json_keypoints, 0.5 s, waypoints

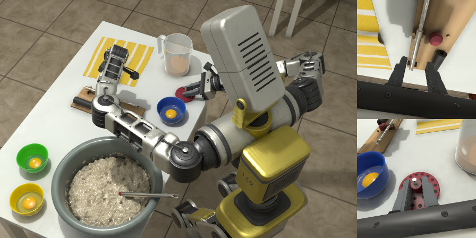R 482 -95 25, 55 67 -50, 77 -63 0, 21. L 627 186 95, 30 18 -94, -52 85 0, 36. Base. Camera -449 614 1403, 48 -35 -80, -56 -83 3
{"right": {"points": [415.8, -175.5, 85.0, 466.0, -82.0, 25.5, 497.7, -108.0, 25.4]}, "left": {"points": [590.9, 164.6, 207.9, 612.1, 209.9, 95.2, 641.3, 162.1, 95.4]}, "base": [0.0, 0.0, 0.000]}

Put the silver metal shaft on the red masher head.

{"right": {"points": [415.8, -175.4, 85.3, 474.0, -88.6, 25.5, 489.4, -101.3, 25.4]}, "left": {"points": [593.5, 164.0, 191.4, 619.8, 209.4, 79.9, 649.8, 162.1, 81.8]}, "base": [-0.2, -0.1, 0.000]}
